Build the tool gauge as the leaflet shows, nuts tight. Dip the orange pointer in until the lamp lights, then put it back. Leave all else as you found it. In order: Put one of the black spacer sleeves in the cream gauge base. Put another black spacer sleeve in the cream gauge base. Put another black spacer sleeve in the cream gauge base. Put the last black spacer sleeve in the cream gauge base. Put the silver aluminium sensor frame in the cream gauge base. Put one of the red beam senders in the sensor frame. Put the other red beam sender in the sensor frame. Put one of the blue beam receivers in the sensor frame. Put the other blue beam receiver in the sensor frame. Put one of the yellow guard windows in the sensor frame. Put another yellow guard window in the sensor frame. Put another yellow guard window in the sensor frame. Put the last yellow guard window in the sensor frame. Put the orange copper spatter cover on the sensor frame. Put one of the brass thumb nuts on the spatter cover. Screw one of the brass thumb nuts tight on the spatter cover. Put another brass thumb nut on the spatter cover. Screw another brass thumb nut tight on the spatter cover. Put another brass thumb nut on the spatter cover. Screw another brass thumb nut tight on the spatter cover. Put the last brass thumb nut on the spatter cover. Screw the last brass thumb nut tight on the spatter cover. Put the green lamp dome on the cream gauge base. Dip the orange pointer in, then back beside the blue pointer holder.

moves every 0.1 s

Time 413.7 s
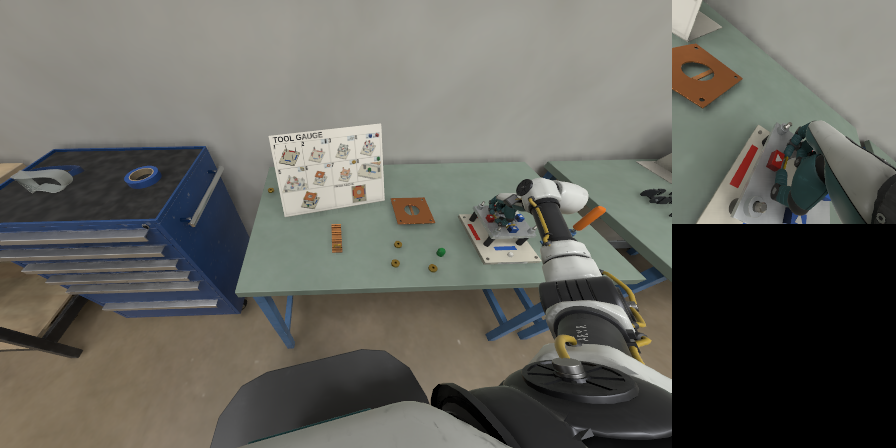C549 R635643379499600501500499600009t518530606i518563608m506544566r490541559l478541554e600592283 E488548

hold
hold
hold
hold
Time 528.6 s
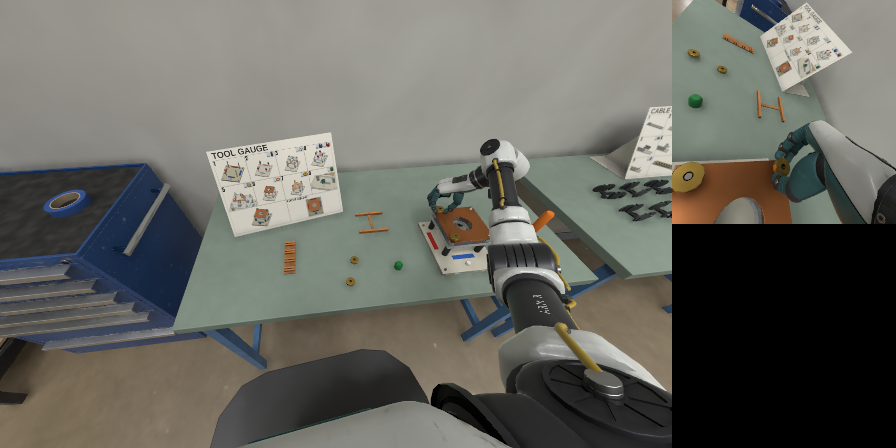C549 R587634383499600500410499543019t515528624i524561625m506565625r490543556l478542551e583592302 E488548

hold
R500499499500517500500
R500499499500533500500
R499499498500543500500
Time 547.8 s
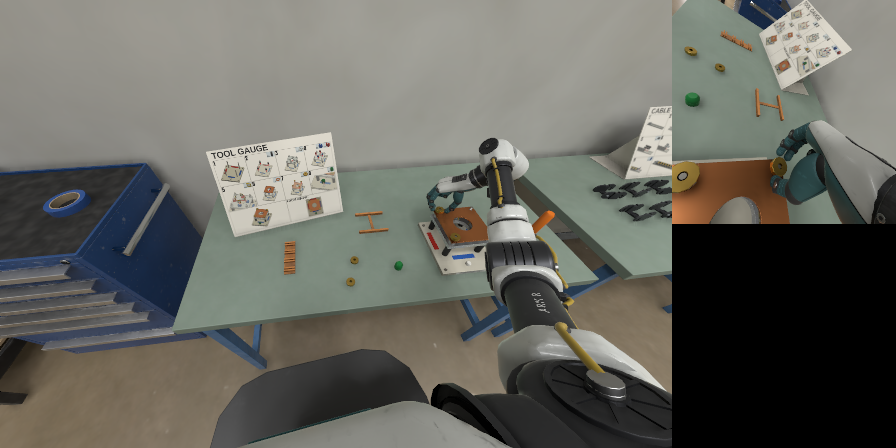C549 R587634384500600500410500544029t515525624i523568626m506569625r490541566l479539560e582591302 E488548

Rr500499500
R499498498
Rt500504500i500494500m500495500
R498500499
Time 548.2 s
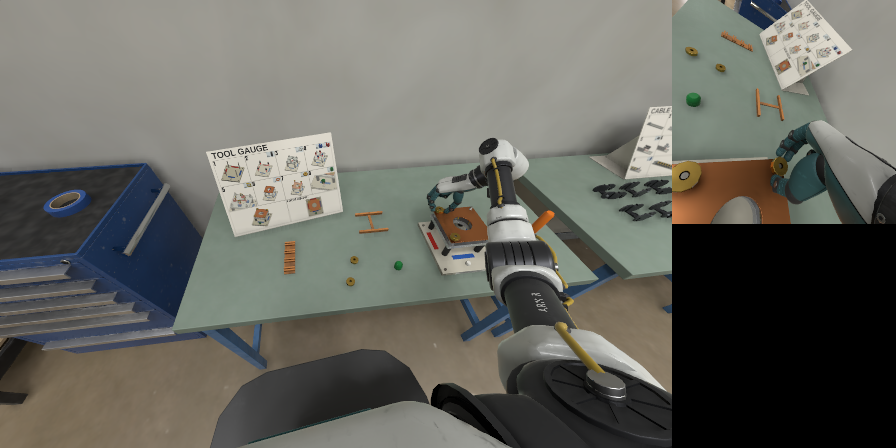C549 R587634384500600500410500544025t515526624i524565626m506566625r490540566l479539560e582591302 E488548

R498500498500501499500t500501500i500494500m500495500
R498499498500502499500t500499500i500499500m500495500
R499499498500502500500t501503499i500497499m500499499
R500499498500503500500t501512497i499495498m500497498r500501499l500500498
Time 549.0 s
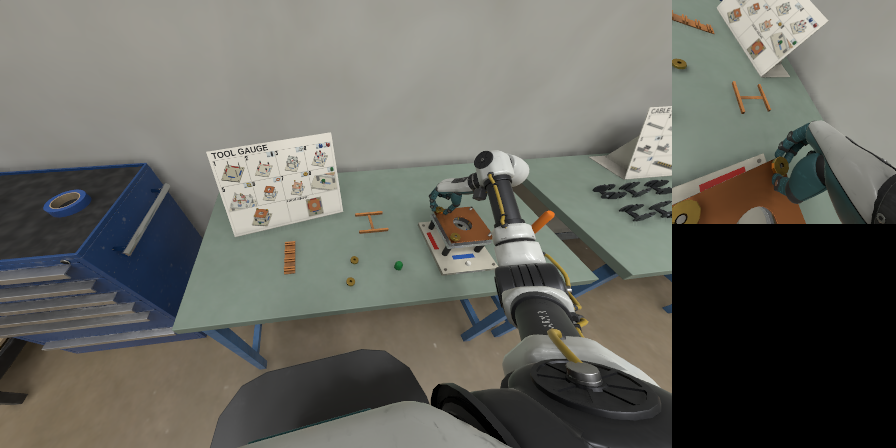C549 R587634384501600499433501574020t513528624i524562625m506563625r490540562l479539556e587598293 E488548

R499498498501546500500m499491497r500500497
R498498499501547500500r500500497l500500498
R498499499500549500500r500501497l500500498
R498499499501551500500
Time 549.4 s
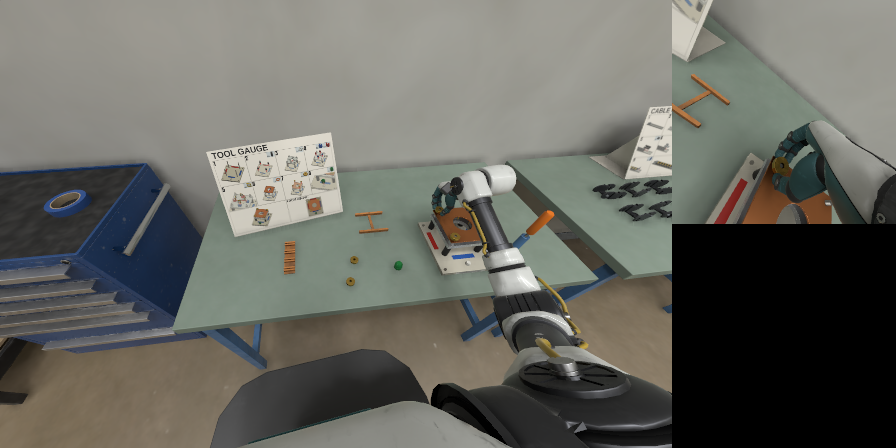C549 R587634384500600500494500600020t513529624i524563625m506563625r490541558l479540553e587607283 E488548

R498499499501553500500t505518494i498489496r500501498l500501498
R499499499500557499500
R499499499499560499500
R498498499499560499500t504518495m500491496r499501499l500501499
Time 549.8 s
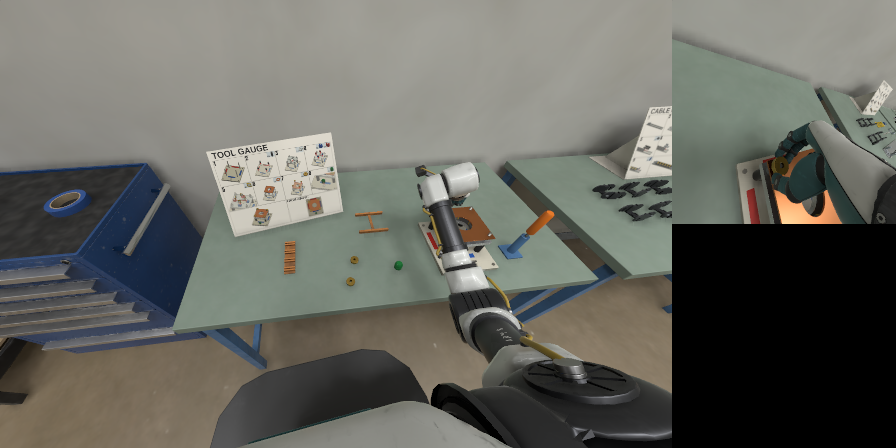C549 R588634384500600500567500574020t514528624i524563625m506563625r490541557l478541552e569614289 E488548

R498498499500559499500
R498499499500559499500
R498498499500556499500r500501499
R498498499499550500500
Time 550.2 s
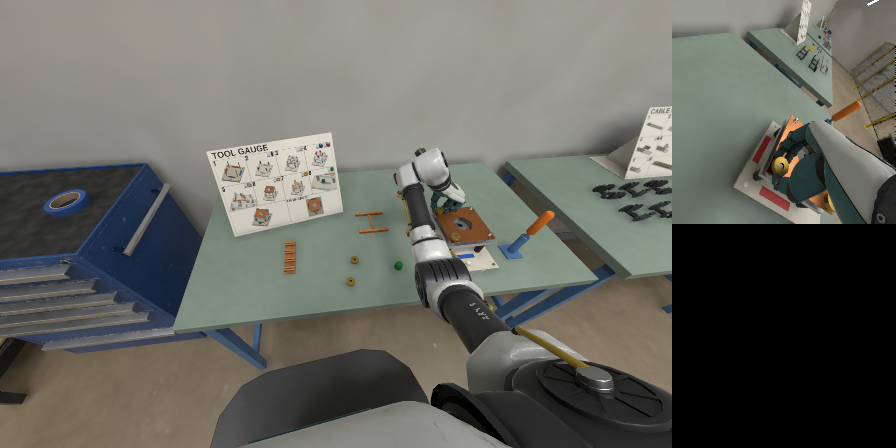C549 R588634384500600501600500504020t514528624i524562625m506563625r490542556l478542551e553607303 E488548

R498498499499543500500
R498498498499527500500
hold
hold
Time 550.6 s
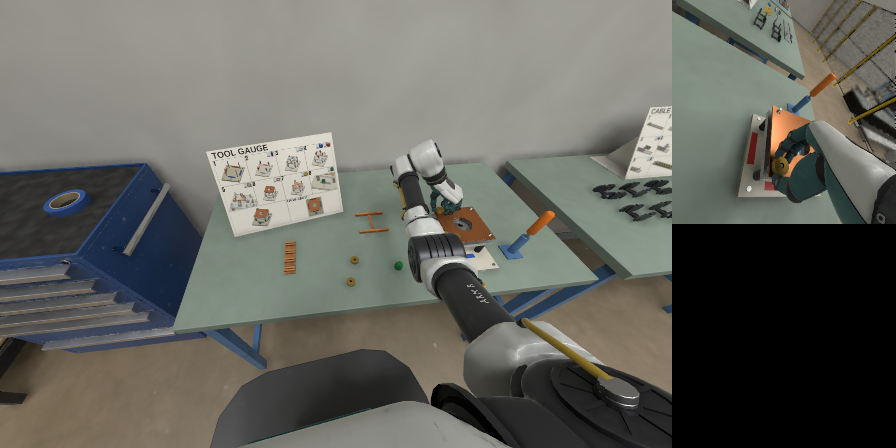C549 R588634384500600500596500473020t514528624i524563625m506563625r490543556l478542551e548597311 E488548

Rt505518495i498490497m500492497
R498497499500497500500t502509498i499495499m500496499
R498497499500492500500t499500500i500500499m500501500
R499497499500477500500t499497500i500502500m500502500
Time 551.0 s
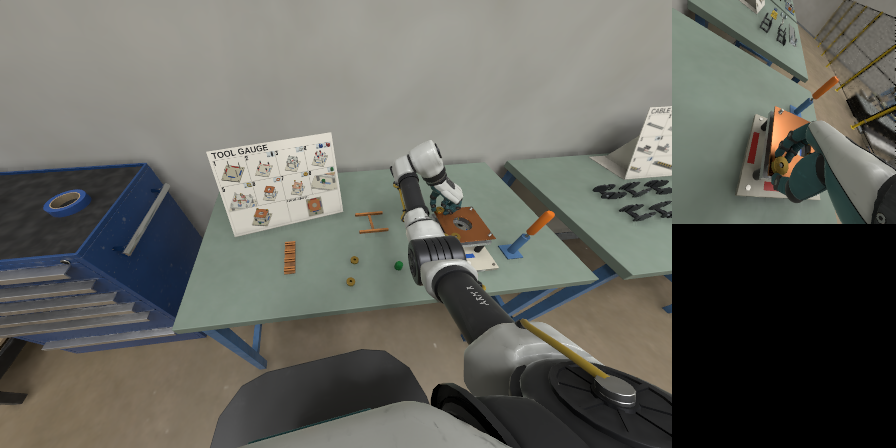C549 R587634384500600500598500481023t514528624i525565625m506565625r490543556l478542551e549598311 E488548

R499497499500462500500t499496500i500502500m500502500
R499497499500452500500
R499498499500446500500t500499500
R500498498500442500500m500500499
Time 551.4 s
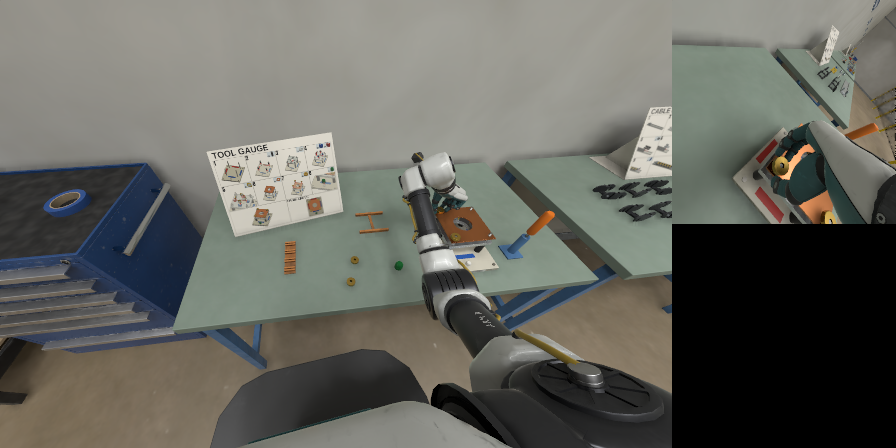C549 R588634384500600499588500548027t513524624i525566626m506567625r490543556l478542551e557611298 E488548

R500498498501441500500t500501500
R499498499501441500500
R499498499500441500500i500501500m500501500r500499502l500499501
R499498499500442500500t501500500r500500503l501498502
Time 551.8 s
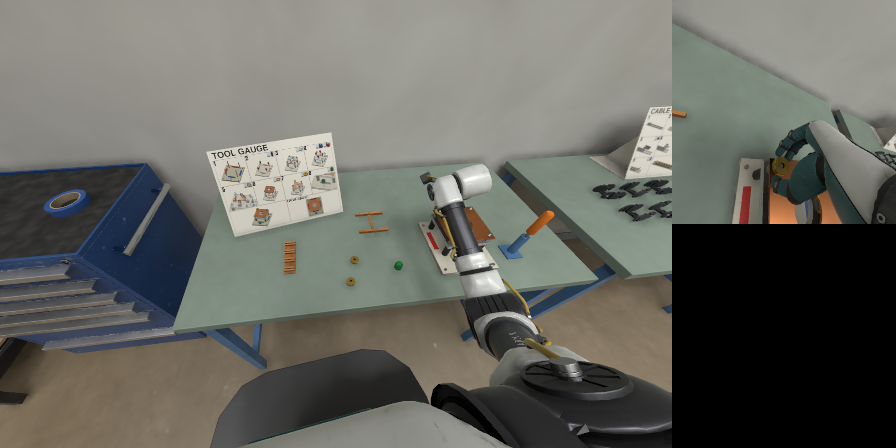C549 R587634384502600499524500597027t514525624i525567626m506567625r490542557l478541552e576613286 E488548

R499497499500445501500r500499504l500499503
R499497499500448501500i499501499r500497504l500499503
R500497500500450501500i499501500m501501501r500499505l501499505
R501498500500452501500r500500504l501499504
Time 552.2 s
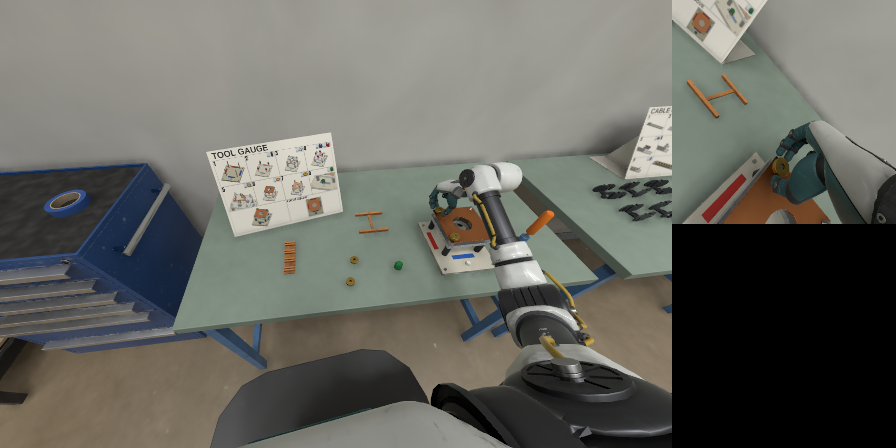C549 R587634384502600500453501589028t514525624i524568625m506568625r490540563l479539557e588604286 E488548

R501498499499456501500r500501503l501500504
R500498499499458501500r500500502l500500502
R499497499500460501500r500500502
R498497499500471501500
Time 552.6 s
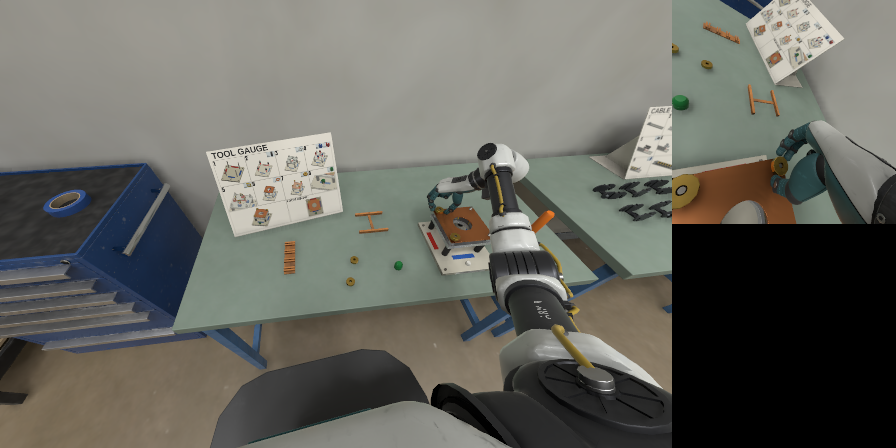C549 R587634384501600500416501554028t514525624i524568626m507568626r490540565l479539559e584594299 E488548

hold
hold
hold
hold
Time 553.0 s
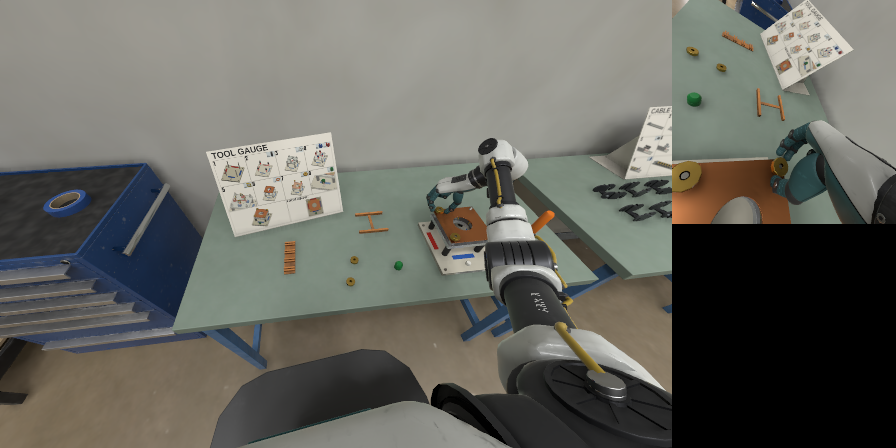C549 R587634384500600500410500544029t515525624i524568626m507568626r490540566l479539559e582591303 E488548

Rt501504501i500494500m500494500
R499499499501501500500
R499498498501502500500t500505500i500494500m500494500
R499498498500502500500t500500499i500499499
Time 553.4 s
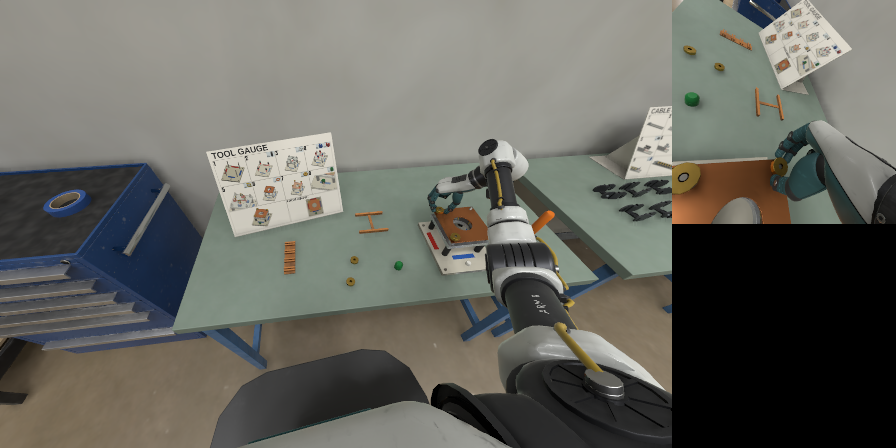C549 R587634384500600500411500545023t515526625i524564626m507564626r490540566l479539559e582592302 E488548

R499499498500503500500t501510497i499495498m499496498r500500499
R500499498500506500500t502518495i499492497m499492496r500500497l501500498
R500498498500519500500t503524493i498490497m499491495
R500498498500534500500m500491496r500500497l501500497
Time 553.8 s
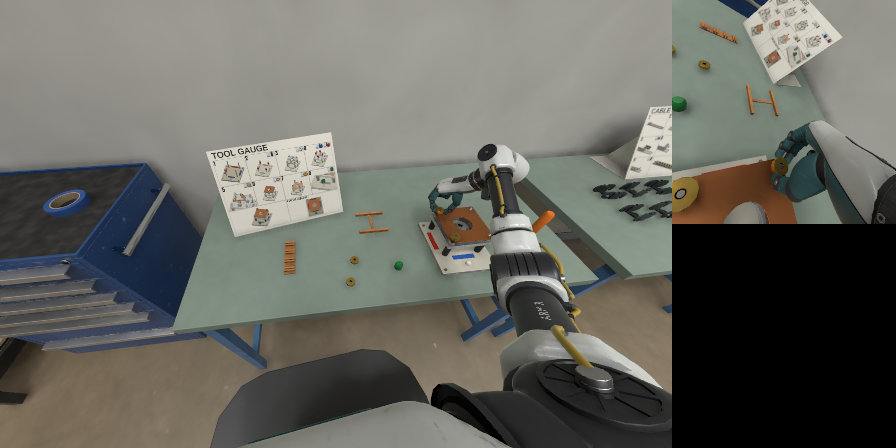C549 R587634384500600500421500561020t515528624i524563625m506563625r490540563l479539557e584595298 E488548

R499498498500543500500t502521494i498490497r500500497
R499498498501546500500i498489497m500490496r500500497l501500498
R498498499501546500500r500500497l500500498
R498498499500548500500
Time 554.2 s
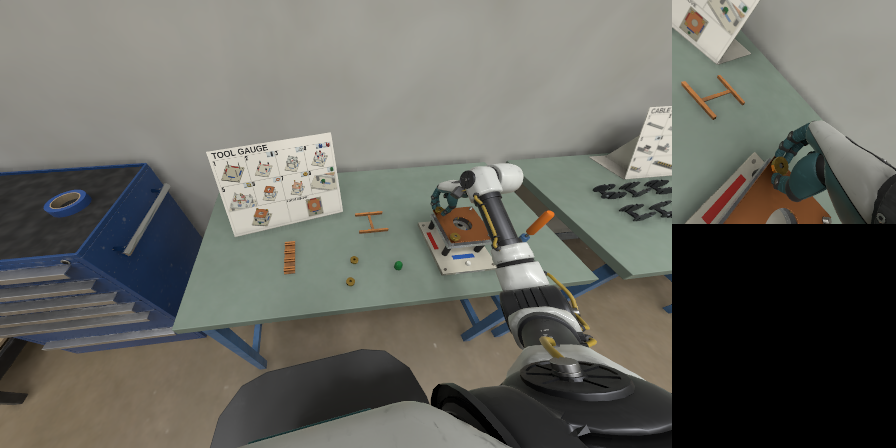C549 R587634384500600500472500596020t514528624i524563626m506563625r490540560l479539555e589604285 E488548

R498498499500551500500r500501497l500500498
R499498499500553500500
R499498499500556500500t503520494r500501498l500501498
R499498499500559499500
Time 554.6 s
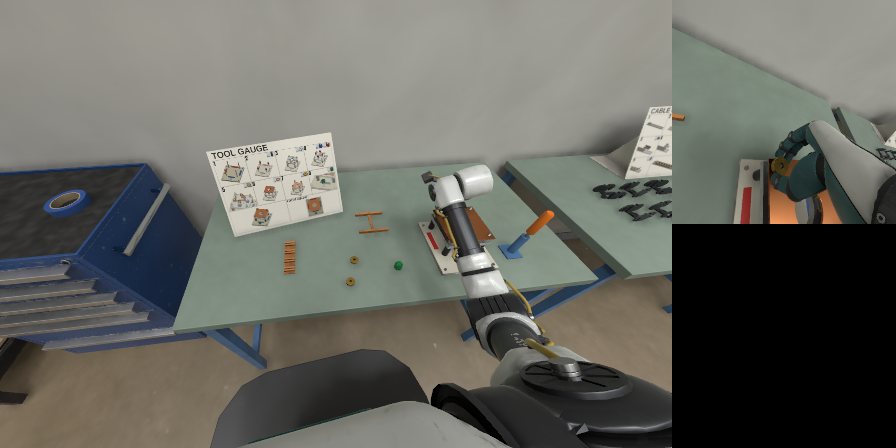C549 R588634384499600500546500589020t514528624i524563626m506563625r490541557l479540552e577613285 E488548

R498498499500560499500
R498498499499559499500r499501499l500501499
R499498499499560500500
R498498499499558499500
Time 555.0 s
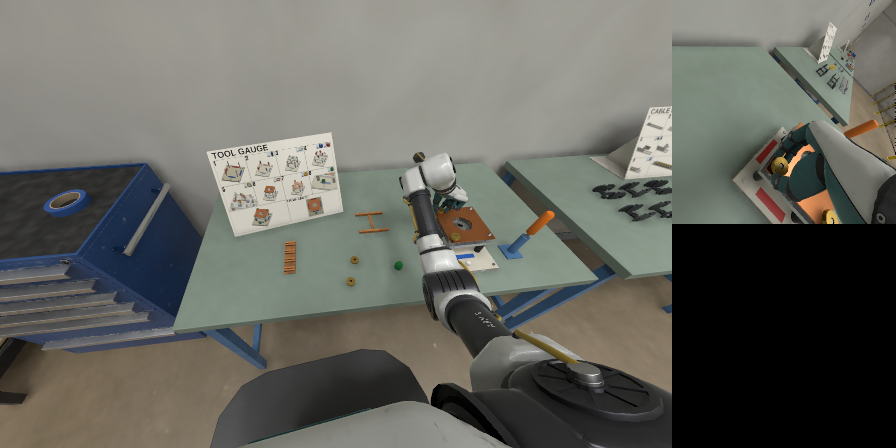C549 R588634384499600501593501536020t514528624i524563626m506563625r490542556l478541551e557611298 E488548

R498498499499553499500
R498498499499547500500
R498498498499530500500
hold
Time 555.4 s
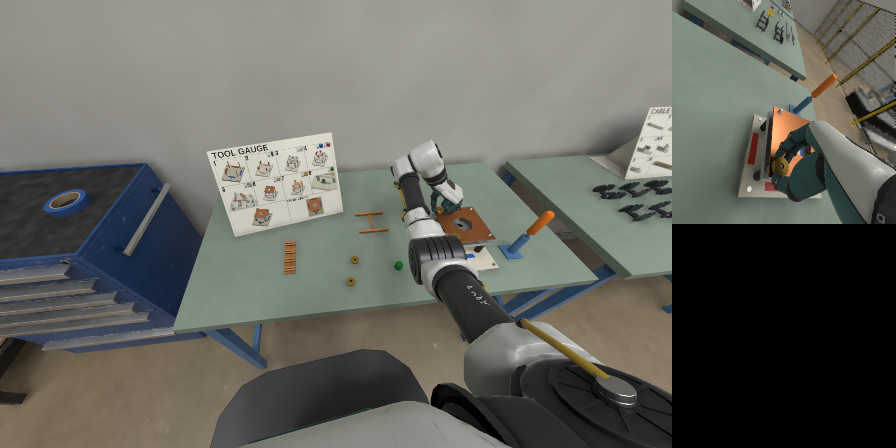C549 R588634384500600501596500474020t514528624i524563626m506563625r490542556l478541551e549598311 E488548

Rt504521494r500501499l500501500
hold
hold
hold
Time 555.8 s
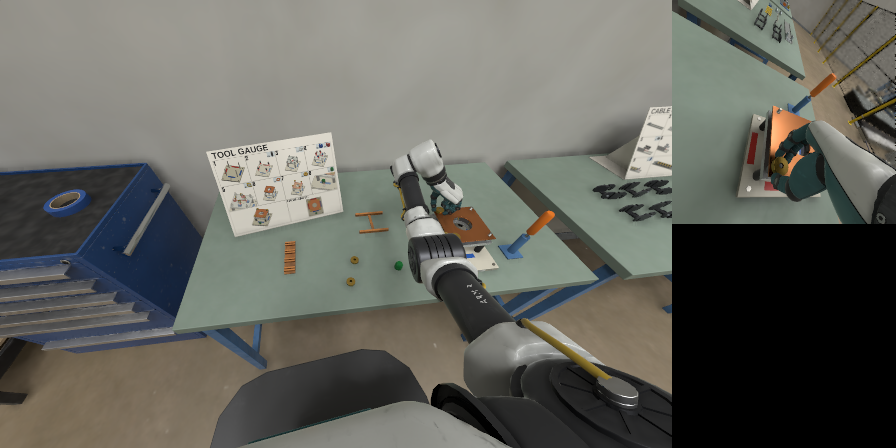C549 R588634384500600500596500473020t515528625i524563626m506563625r490543556l478542551e548597311 E488548

hold
R498498499
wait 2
R498498499500497500500t501510497i499494498m500495498
R498497499500492500500t500499500i500499500m500499500
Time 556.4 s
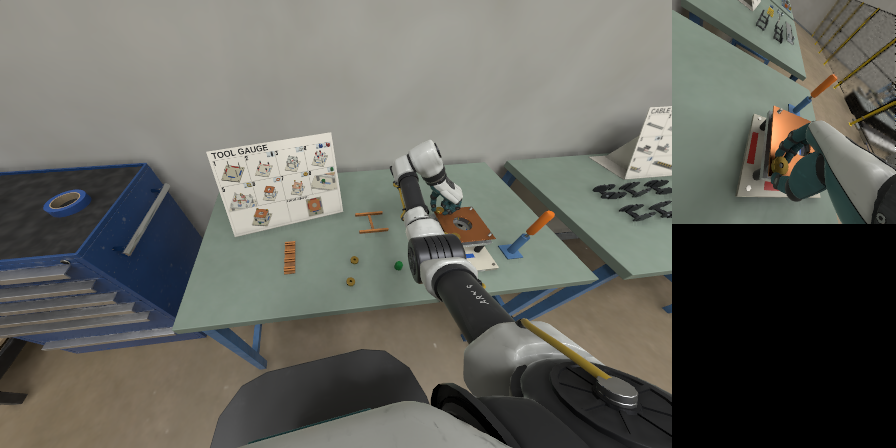C549 R587634384500600500597500476021t515528624i524564626m507564626r490543556l478542551e548597311 E488548

R499497499500477500500t500498500i500502500m500502500
R499497500500461500500t500496500i500503500m500504500
R499498499500450500500t500496500i500503500
R499498498501444500500t500498500
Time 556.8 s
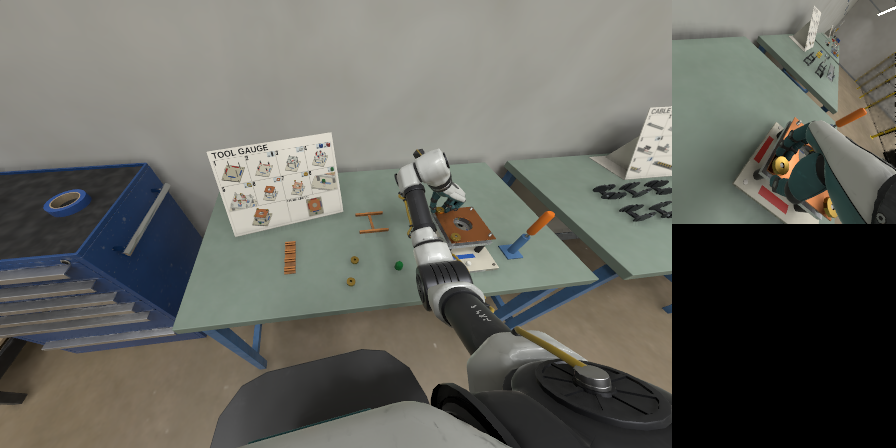C549 R587634384500600500598500521028t515525625i524567626m506568626r490543556l478542551e554608302 E488548

R500498498501442500500
R500497499500441500500i500501500m500501500r500499501l500499501
R500497499500440500500r500499502
R499498499500440500500t500501500r500497503l501498505
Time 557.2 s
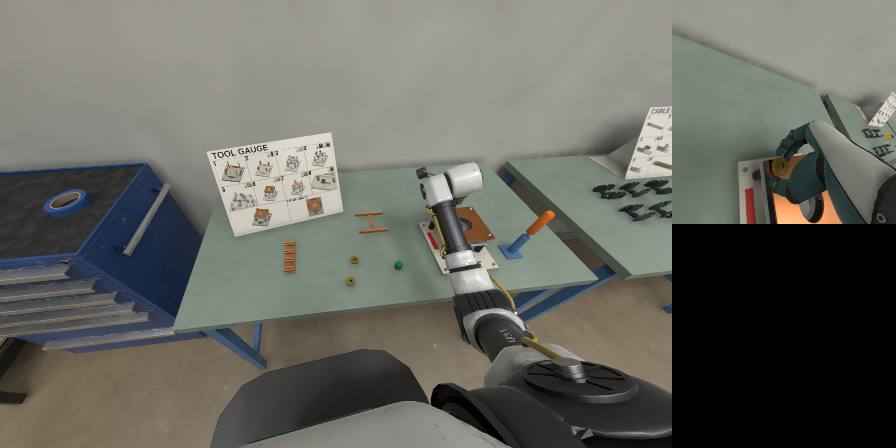C549 R587634384501600499541500591030t515524625i524569626m506569626r490542557l478541552e571614288 E488548

R499498499501442501500r500499505l501499504
R499497499501446501500r500499504
R500497499500449501500r500500503l500500502
R500498499500452501500r500500502
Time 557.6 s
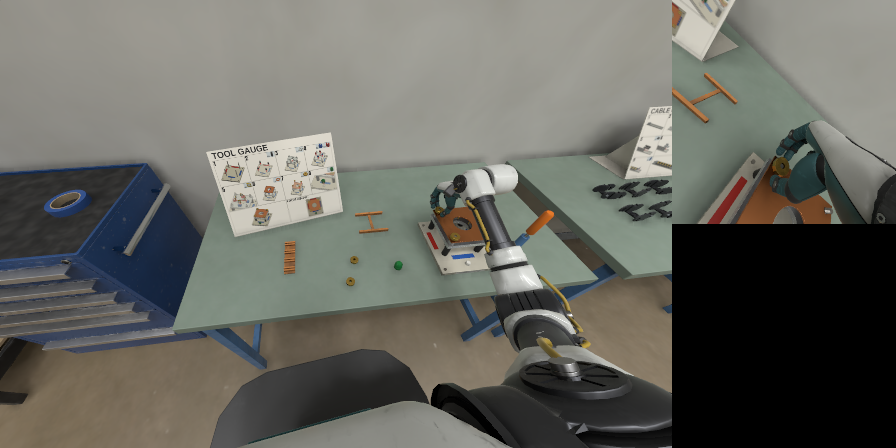C549 R587634384501600500467501594029t515525625i524569626m506569626r490540562l478540557e587606284 E488548

R500497500500453501500r500500502l500500502
R500498500500456501500r500500502
R500497500500458501500r500500502l501500501
R499498499500461500500r500500502l501500501
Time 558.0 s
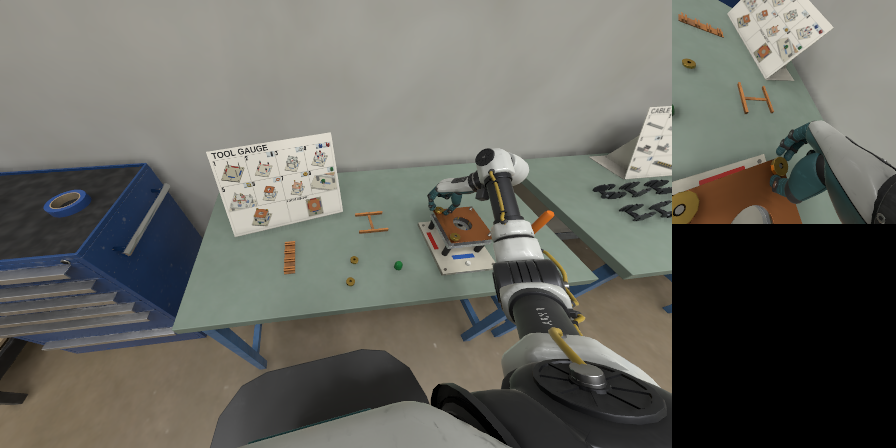C549 R587634384500600500419500559029t515525625i524569626m506569626r490540565l478540558e586597295 E488548

R499497498500473500500r500500502
R498497498500487500500l500499501
hold
hold
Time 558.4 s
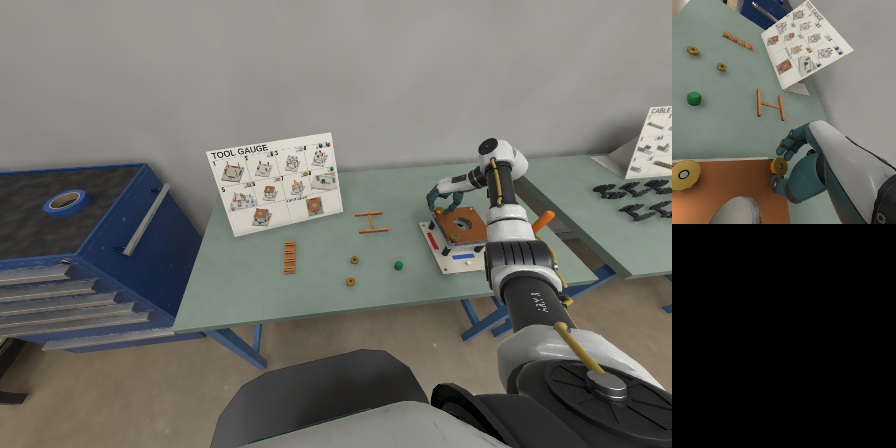C549 R587634384500600500410500543029t515525625i524569626m506569626r490540566l478539559e582591303 E488548

hold
hold
R498499498t500506500i500493500m500494500
R498499498500501500500
R499499498500502500500t500501499i500492499m500494499
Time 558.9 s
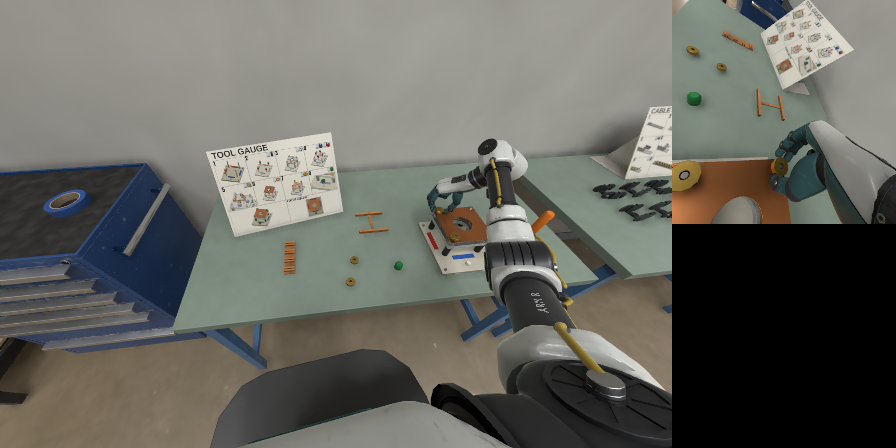C549 R587634384500600500410500544023t515526625i524564626m507565626r490540566l478539559e582591302 E488548

R499499498500502500500t500503499i500496499m500498499
R499499498500503500500t501511497i499494498m500496498r500500499l501500499
R499499498500506500500t502519495i498492497m499493497r500500497l501500497
R500498498500519500500t502524493i498490496m499490496
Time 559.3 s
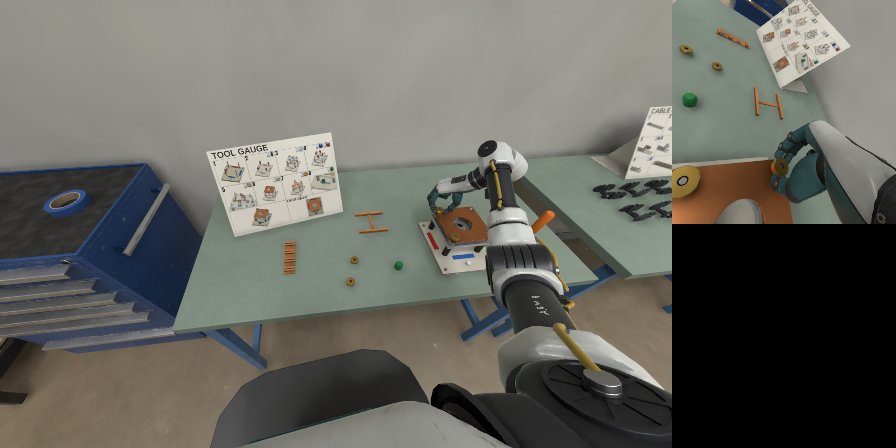C549 R587635384500600500412500548021t515527624i524562626m506563625r490540565l479539558e583593301 E488548

R500498498500533500500i498490497r500500497l501500497
R499498498500541500500t503522494r500500497
R499498499501544500500i498489497r500500497l501501498
R498498499501546500500t504520494i498488496r500500497l500500498
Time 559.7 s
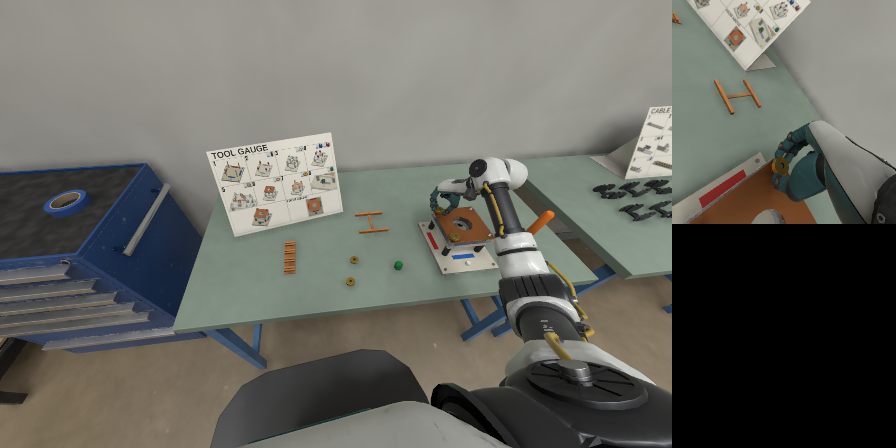C549 R587634384500600500448501585019t514529624i524562626m506563625r490540561l479539555e589601288 E488548

R498498499501549500500
R498499499500551501500r500501497l500500498
R498499499500553500500
R498499499500557500500
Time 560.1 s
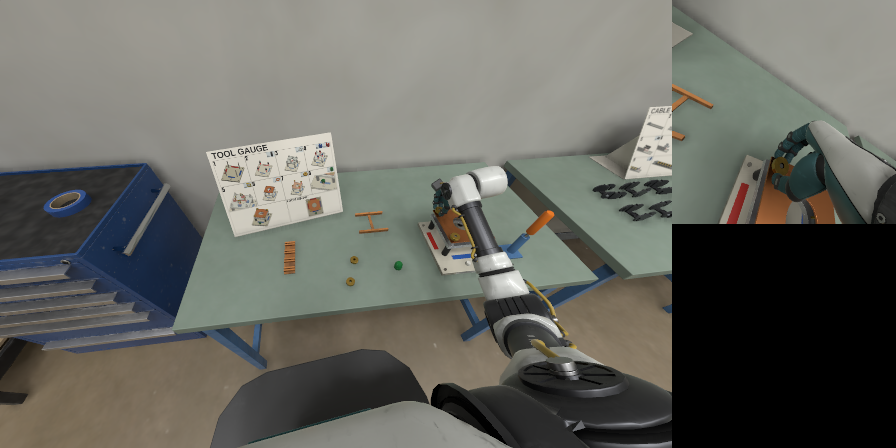C549 R587635384500600500515500599019t514529624i525562626m506563625r490541558l479540553e581611283 E488548

R498498499500559500500r500501498l500501499
R499498499499559500500
R499499499499560500500
R498499499499560499500t505521493r499502499l500501499
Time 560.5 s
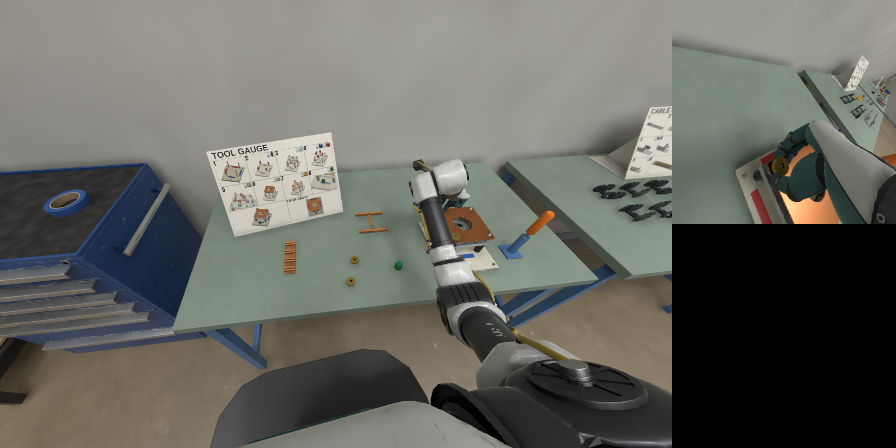C549 R588635384499600501583500556019t514528624i525562626m506563625r490541556l479541552e561614294 E488548

R498498499499558499500
R498498499499552500500
R498498499499547500500
R498498498499532500500
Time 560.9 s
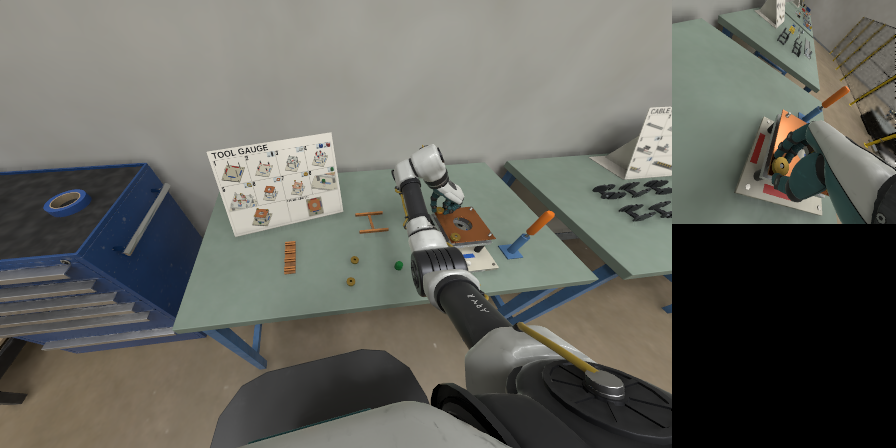C549 R588635384500600501599500485019t514529624i525562626m506563625r490543556l478541551e550601309 E488548

R498498498499514500500
hold
hold
R498497498499497500500t505517495i497490497m500491497
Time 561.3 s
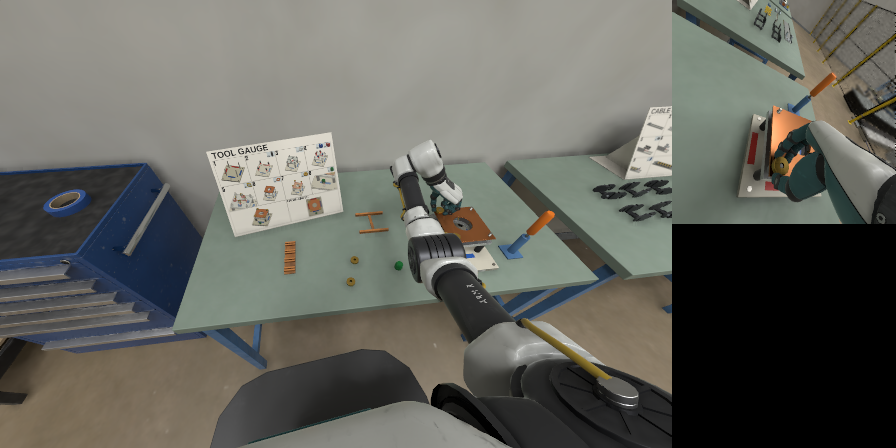C549 R588635384500600501596500473019t514529624i525562626m506563625r490543556l478541551e548597311 E488548

R498497499499492500500t502507499i499496499m500496499
R498497499500477500500t499499500i501500500m500501500
R498497499500462501500t499497500i501502500m500503500
R499497499500452501500t499495499i500504499m500504499
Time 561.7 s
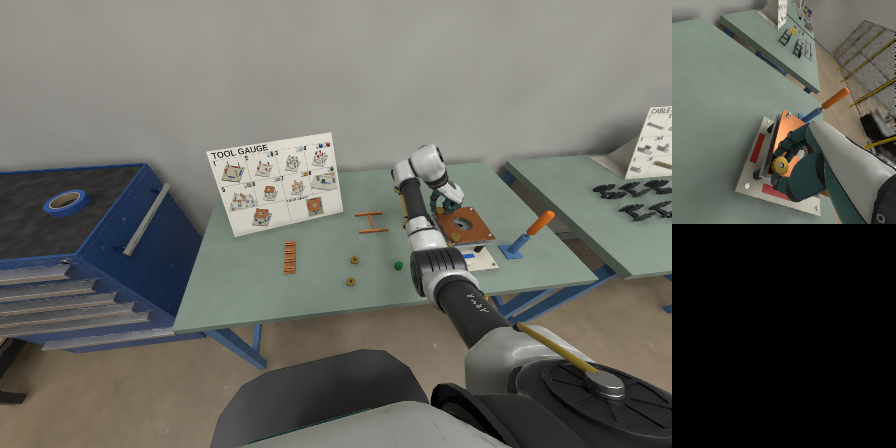C549 R587634384500600500600500502023t515527624i525565626m506566626r490543556l478541551e551605305 E488548

R499498499500448500500t500495500i499506499m500504499r500499504l500500502
R500498498501446500500t500498500m500503499l500499503
R499498498501446500500i499502500r500498507l501498506
R500498499500447500500t501501500
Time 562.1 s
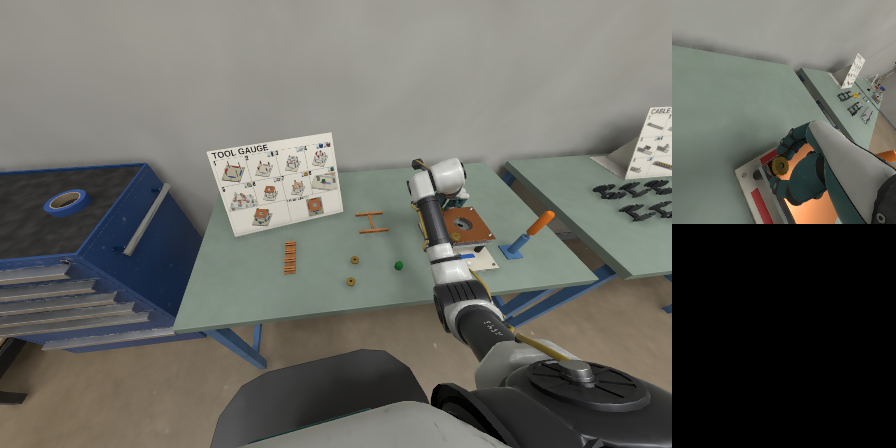C549 R587634384500600500572500569032t514523624i524570625m506570625r490541560l478540554e565614291 E488548

R499498499500447500500m500500501r500501503l500500503
R499498499500447501500i500499500r500500502l500500502
R499498498500447501500r500500502
R500498499500449501500
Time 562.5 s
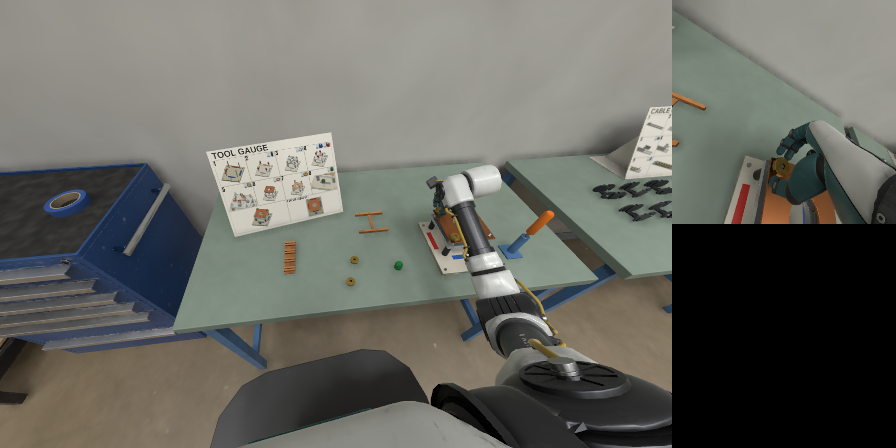C549 R587634384501600499506501600031t515524624i524569625m506570626r490541565l478539558e583610284 E488548

R500498499501451501500r500499501l501500501
R500497499501463501500r500499501
R500497499501482501500
hold
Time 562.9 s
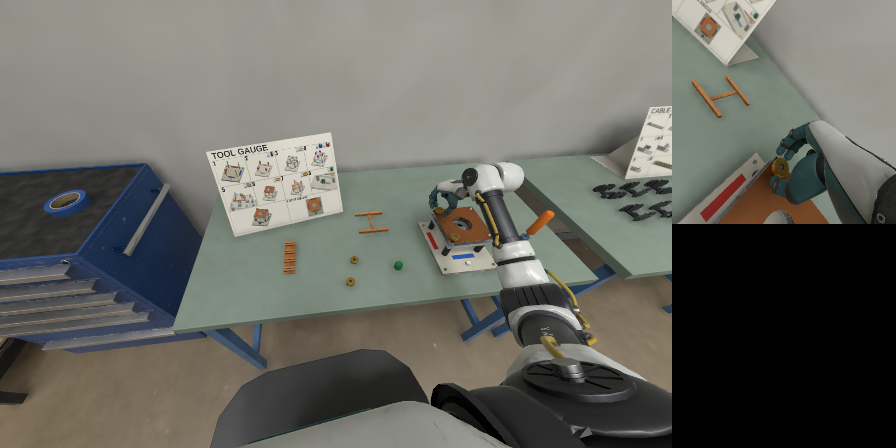C549 R587634384501600501456500590031t515524624i524569625m506570626r490540566l479539559e589603285 E488548

hold
hold
hold
hold
R501498499
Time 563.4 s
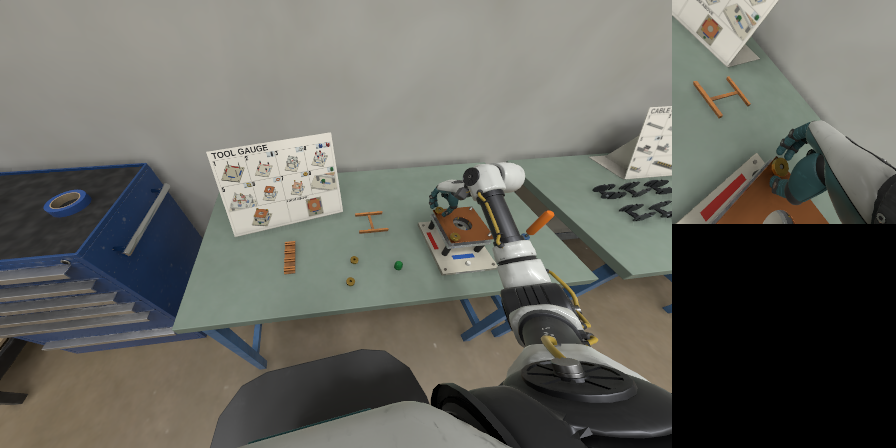C549 R587634384500600501456500590031t515524624i524569625m506570626r490540566l479539559e589603285 E488548

hold
R500498499
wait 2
R498499499499501500500t500504500i500495500m500494499
hold
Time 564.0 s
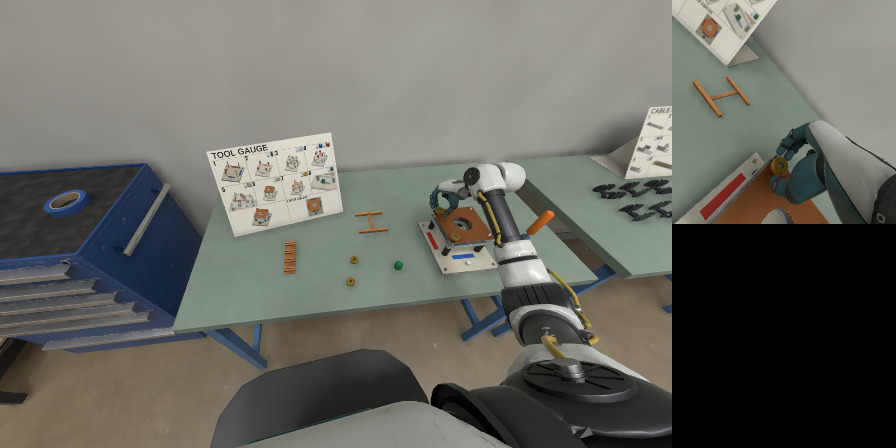C549 R587634384500600500457500590029t515525624i524568625m506568626r490540566l479539559e589603286 E488548

R498499499500502500500t500504500i500495500m501495500
R498498499500502500500t500499500i500495500m501496500
R498498499500503500500i500495500m500501500
R499499499500506500500t500507499i499497499m500497499
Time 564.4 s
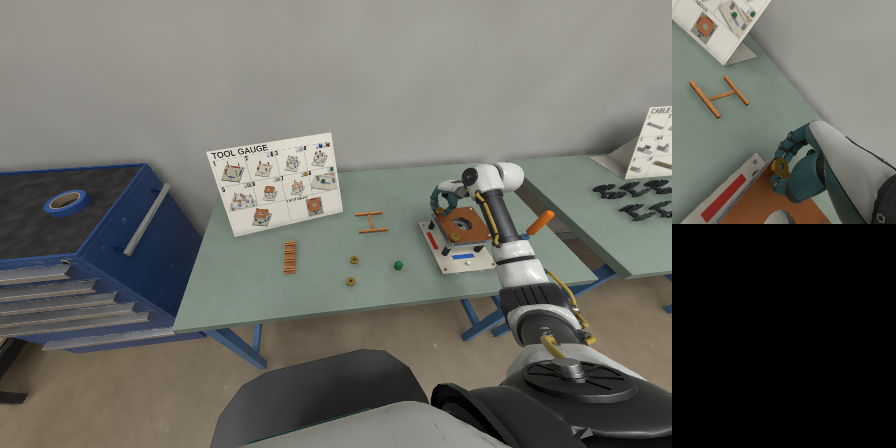C549 R587634384500600500459500591023t515525624i524563626m507564626r490540566l479539559e589603286 E488548

R499499498500520500500t502522494i498492497m499491496r500500498l500500498
R499499498500536500500t503528491i498490496m499487495r500500497
R499498499500545500500t504527490i498488495m499487494r500500497l501500497
R499498500500547500500t505529489i498486495m500485494r500500497
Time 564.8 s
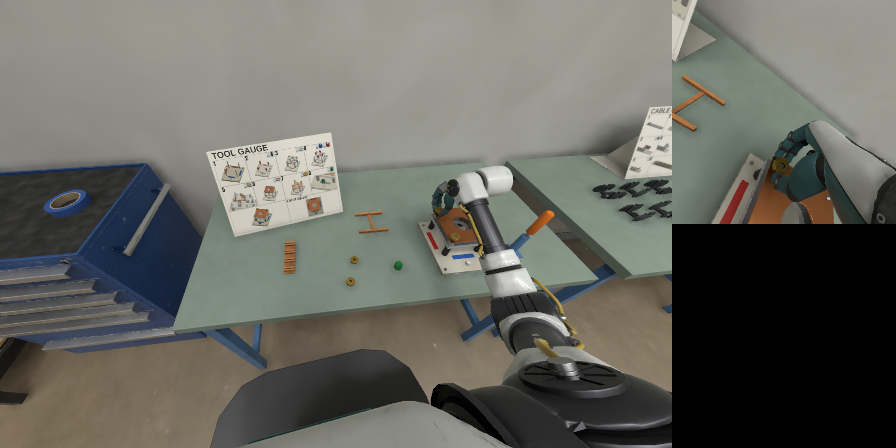C549 R587635384499600499500501600019t514529624i524562625m506564625r490540563l479539557e584609283 E488548

R499498500500547499500t505532487i497484494m500483493r500500497l501501498
R499498499500544499500t505533486i497483494m499483492r500500497l500500498
R498498499500530499500t506534485r500500497l500500498
Rr500501497l500500498
